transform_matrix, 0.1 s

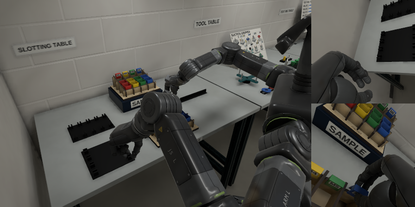R 540 -55 114, 1 -1 -100, 91 -41 1, 8, tips 15 35 124, 24 57 125, 7 58 125, -10 42 56, -22 42 51. L 411 427 202, 0 0 -100, -98 -21 0, 10, tips 15 -34 125, 24 -59 125, 6 -59 126, -10 -40 66, -21 -39 60. Base. Camera 115 728 634, 47 -71 -53, -84 -55 -1
right matrix: 0.409 0.912 0.012 0.540 0.912 -0.409 -0.008 -0.055 -0.002 0.014 -1.000 0.114; gripper: 0.008; thumb: 0.015 0.035 0.124; index: 0.024 0.057 0.125; middle: 0.007 0.058 0.125; ring: -0.010 0.042 0.056; little: -0.022 0.042 0.051
left matrix: 0.210 -0.978 0.000 0.411 -0.978 -0.210 -0.001 0.427 0.001 0.001 -1.000 0.202; gripper: 0.010; thumb: 0.015 -0.034 0.125; index: 0.024 -0.059 0.125; middle: 0.006 -0.059 0.126; ring: -0.010 -0.040 0.066; little: -0.021 -0.039 0.060
base: 0.000 0.000 0.000

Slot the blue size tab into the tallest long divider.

right matrix: 0.409 0.912 0.012 0.540 0.913 -0.409 -0.008 -0.055 -0.002 0.014 -1.000 0.113; gripper: 0.000; thumb: 0.016 0.048 0.120; index: 0.022 0.050 0.123; middle: 0.006 0.052 0.122; ring: -0.011 0.042 0.056; little: -0.021 0.041 0.051
left matrix: 0.210 -0.978 0.000 0.411 -0.978 -0.210 -0.002 0.427 0.002 0.000 -1.000 0.202; gripper: 0.009; thumb: 0.015 -0.035 0.124; middle: 0.006 -0.059 0.125; ring: -0.010 -0.040 0.065; little: -0.022 -0.039 0.059
